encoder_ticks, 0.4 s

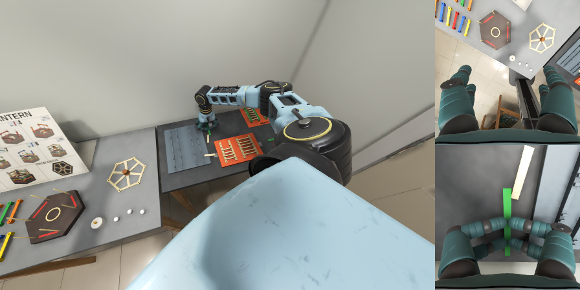R joints 54 54 -73 70 75 -71 -46, 504 -398 800, 0 0 -100, 49 87 0, 1, tips 19 -8 108, 19 8 108, -19 8 108, -19 -9 108. L joints 98 40 -70 76 -90 115 -53, 534 249 1180, 0 0 -100, 0 -100 0, 112, tips 19 66 131, 19 -66 131, -19 -66 131, -19 66 131. Torso joints 743. Base. Head -47 57. Camera 103 -52 1431, 38 -40 -84, -73 -69 0
2657,2668,1217,2843,2897,1245,1529,1,19,-8,108,19,8,108,-19,8,108,-19,-9,108,3159,2504,1251,2913,1022,3361,1445,112,19,66,131,19,-66,131,-19,-66,131,-19,66,131,743,0,0,2048,1517,2691

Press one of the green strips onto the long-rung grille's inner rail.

2654,2780,1234,3011,2909,1209,1591,0,19,-7,107,19,6,107,-19,5,106,-19,-6,106,3159,2505,1251,2915,1023,3361,1446,112,19,66,131,19,-66,131,-19,-66,131,-19,66,131,743,0,0,2048,1518,2691
